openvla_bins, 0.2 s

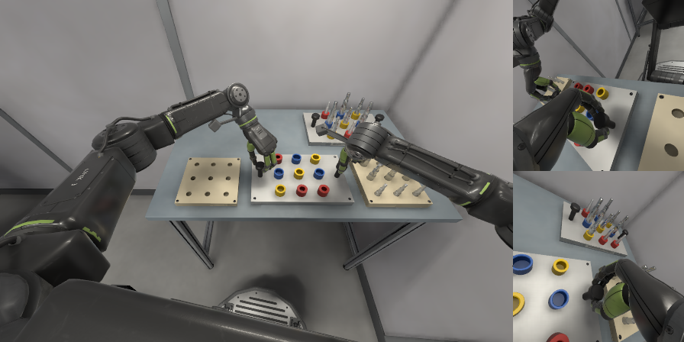R 283 -17 624, -1 63 78, 55 -65 53, 25, tips 10 27 124, 25 66 125, 6 68 125, -10 43 56, -22 41 51. L 13 -21 626, 1 64 77, -78 -48 41, 26, tips 17 -27 124, 24 -68 125, 5 -66 125, -10 -43 56, -22 -41 51. Base. Camera 551, 0 -63 -77

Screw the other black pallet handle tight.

127 128 128 128 145 148 28 129 128 128 128 128 128 128 128 128 128 128 128 128 128 128 128 128 128 128 128 128 27 128 128 128 128 128 128 128 128 128 128 128 128 128 128 128 128 128 128
